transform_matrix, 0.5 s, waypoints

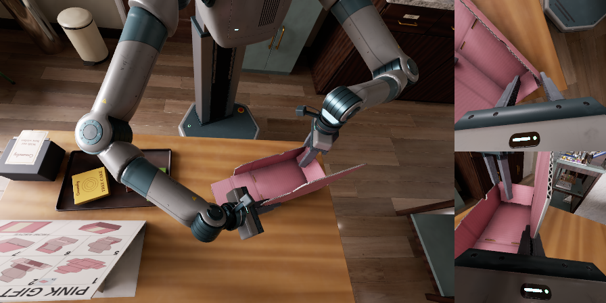R 650 -136 846, 7 87 -50, 100 -8 0, 2. L 545 47 842, 13 -2 -99, -76 64 -11, 56. Base. Camera 683 -393 1482, -36 26 -90, 40 91 11
right matrix: 0.037 0.997 0.068 0.650 0.494 -0.077 0.866 -0.136 0.869 0.001 -0.496 0.846; gripper: 0.002
left matrix: -0.639 -0.758 0.133 0.545 -0.766 0.643 -0.016 0.047 -0.073 -0.112 -0.991 0.842; gripper: 0.056
base: 0.000 0.000 0.000

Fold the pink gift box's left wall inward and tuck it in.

right matrix: 0.040 0.998 0.058 0.650 0.502 -0.070 0.862 -0.136 0.864 -0.006 -0.503 0.846; gripper: 0.001
left matrix: -0.631 -0.765 0.129 0.546 -0.772 0.635 -0.011 0.047 -0.074 -0.106 -0.992 0.841; gripper: 0.052
